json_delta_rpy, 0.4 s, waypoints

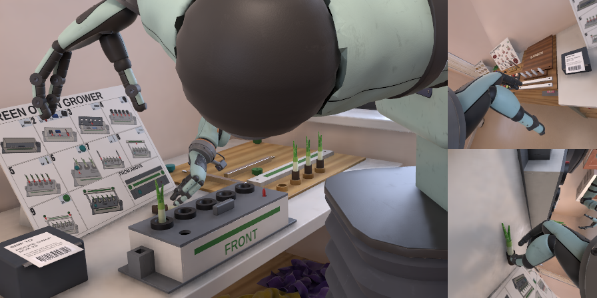R 421 -428 30, 71 18 -68, -24 97 0, 13, tips 13 21 104, 13 57 105, 5 37 62. L 457 114 335, 0 0 -100, -100 0 0, 81, tips 13 10 103, 18 -89 104, 3 -90 105. Base. Camera 327 679 421, -2 -97 -25, -100 3 -5

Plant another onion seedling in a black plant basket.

{"right": {"position": {"x": -0.4, "y": 0.3, "z": -17.3}, "rotation": {"roll": 0.0, "pitch": -0.1, "yaw": 0.0}, "thumb": {"thumb_x": 0.7, "thumb_y": 0.6, "thumb_z": -0.1}, "index": {"index_x": -0.2, "index_y": 0.3, "index_z": 0.0}, "middle": {"middle_x": 0.0, "middle_y": 0.0, "middle_z": 0.1}}}
